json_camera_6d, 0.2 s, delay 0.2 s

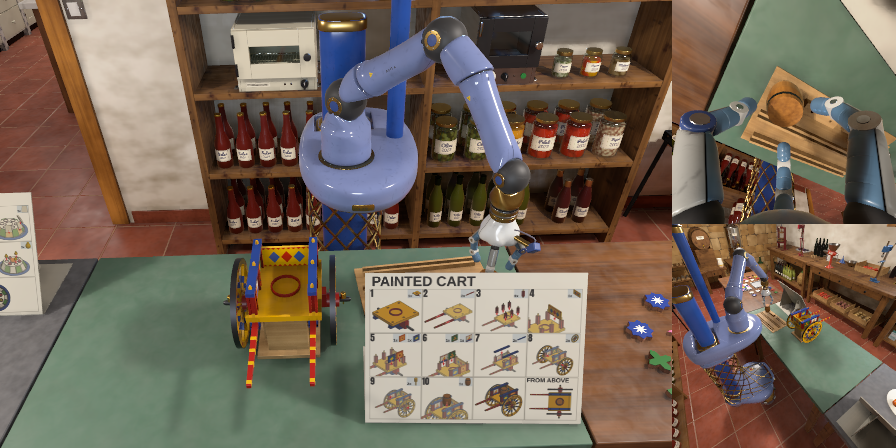R 369 101 1234, 2 80 60, -99 9 -9, 70, tips 0 -43 147, 37 21 147, -37 21 146. Base. Camera 937, -2 -80 -60
{"arm": {"position": [0.369, 0.101, 1.234], "rotation": [0.121, 0.592, -0.797, -0.992, 0.085, -0.088], "gripper": 0.070, "thumb": [0.000, -0.043, 0.147], "index": [0.037, 0.021, 0.147], "middle": [-0.037, 0.021, 0.146]}, "base": [0.000, 0.000, 0.000]}

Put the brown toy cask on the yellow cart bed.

{"arm": {"position": [0.368, 0.118, 1.246], "rotation": [0.122, 0.592, -0.796, -0.992, 0.086, -0.087], "gripper": 0.070, "thumb": [0.000, -0.043, 0.147], "index": [0.037, 0.021, 0.147], "middle": [-0.037, 0.021, 0.146]}, "base": [0.000, 0.000, 0.000]}
